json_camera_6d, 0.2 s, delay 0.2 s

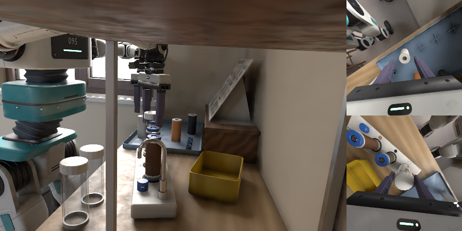R -72 21 897, -5 98 21, -61 -20 77, 69. L -143 -30 1210, -5 98 21, 52 -15 84, 70. Base. Camera 381, 5 -98 -21
{"right": {"position": [-0.072, 0.021, 0.897], "rotation": [-0.790, 0.090, -0.606, -0.611, -0.199, 0.766], "gripper": 0.069}, "left": {"position": [-0.143, -0.030, 1.210], "rotation": [-0.852, -0.155, 0.501, 0.521, -0.151, 0.840], "gripper": 0.070}, "base": [0.000, 0.000, 0.000]}

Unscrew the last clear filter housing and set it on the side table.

{"right": {"position": [-0.072, 0.021, 0.897], "rotation": [-0.990, -0.079, 0.113, 0.127, -0.204, 0.971], "gripper": 0.069}, "left": {"position": [-0.143, -0.031, 1.211], "rotation": [-0.852, -0.155, 0.501, 0.521, -0.151, 0.840], "gripper": 0.070}, "base": [0.000, 0.000, 0.000]}
